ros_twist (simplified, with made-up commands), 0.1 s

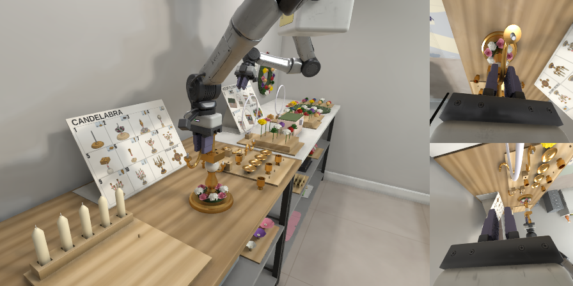R 222 -255 301, 28 49 -82, -86 50 0, 15. L 375 374 204, 0 -1 -100, 82 -57 0, 16. Base. Camera 333 1071 473, 1 -94 -34, -100 -2 2

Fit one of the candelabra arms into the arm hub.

right_twist: {linear: {x: 0.000, y: 0.000, z: 0.000}, angular: {x: 0.00, y: 0.00, z: 0.00}}
right_gripper: {position: 0.015}
left_twist: {linear: {x: 0.000, y: 0.000, z: 0.010}, angular: {x: 0.00, y: 0.00, z: 0.00}}
left_gripper: {position: 0.016}
cmd_vel: {linear: {x: 0.000, y: 0.000}, angular: {z: 0.00}}
